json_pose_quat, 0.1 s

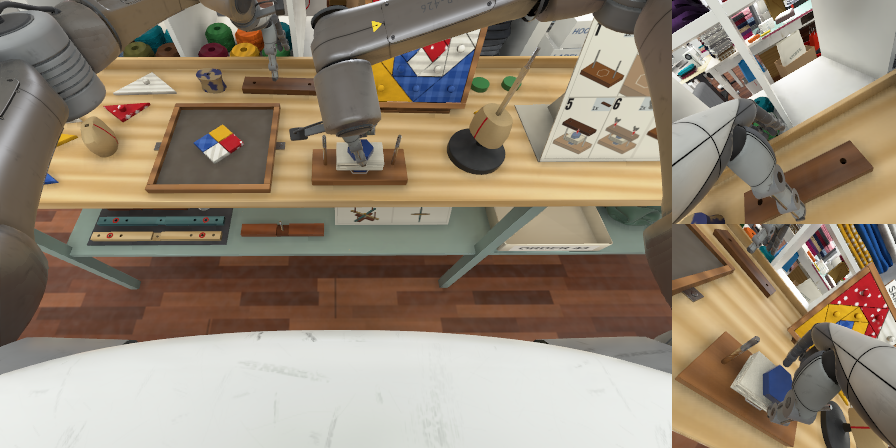R 548 -50 927, 1 -24 -97, 100 -1 2, 39, tips 12 13 134, 16 88 135, 7 47 80, -11 43 71. L 846 143 920, -1 -17 -99, -100 3 0, 104, tips 9 10 133, 25 -111 135, 6 -112 135, -11 -111 131. Base. Head 0 62. Camera 122 1 1389, 47 0 -89, 0 -100 0
{"right": {"position": [0.548, -0.050, 0.927], "rotation": [0.090, 0.708, 0.696, -0.078], "gripper": 0.039, "thumb": [0.012, 0.013, 0.134], "index": [0.016, 0.088, 0.135], "middle": [0.007, 0.047, 0.080], "ring": [-0.011, 0.043, 0.071]}, "left": {"position": [0.846, 0.143, 0.920], "rotation": [0.062, 0.693, -0.715, 0.060], "gripper": 0.104, "thumb": [0.009, 0.010, 0.133], "index": [0.025, -0.111, 0.135], "middle": [0.006, -0.112, 0.135], "ring": [-0.011, -0.111, 0.131]}, "base": [0.000, 0.000, 0.000], "head": [-0.001, 1.082]}

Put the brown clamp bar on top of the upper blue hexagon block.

{"right": {"index": [0.016, 0.088, 0.136]}, "left": {"position": [0.843, 0.143, 0.913], "gripper": 0.095, "thumb": [0.010, 0.004, 0.134], "index": [0.025, -0.108, 0.135], "middle": [0.006, -0.106, 0.135], "ring": [-0.011, -0.107, 0.132]}, "head": [-0.001, 1.080]}
